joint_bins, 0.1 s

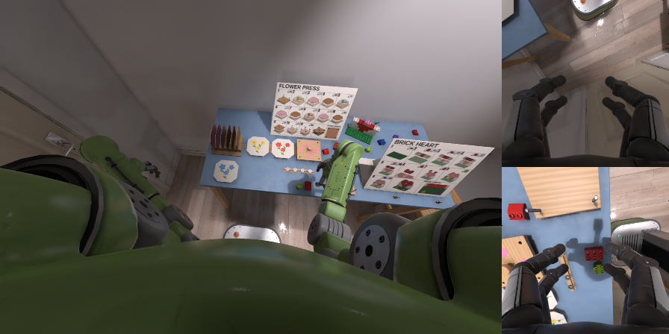R joints 19 -16 43 70 139 121 -52, 430 -314 881, -1 1 -100, -99 13 1, 58, tips 18 -37 146, 18 37 147, -18 37 146, -18 -37 147. L joints 53 -28 64 75 58 -146 -21, 291 473 991, -1 0 -100, -89 45 1, 58, tips 19 37 146, 18 -37 147, -18 -37 147, -18 37 146. Torso joints 842. Base. Camera 94 6 1666, 41 4 -91, 11 -99 0

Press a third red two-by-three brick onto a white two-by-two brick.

126 125 124 130 132 120 131 126 128 128 128 128 128 128 128 128 128 128 128 128 128 128 128 128 128 128 128 116 128 128 128 128 128 128 128 128 128 128 128 128 128 128 128 128
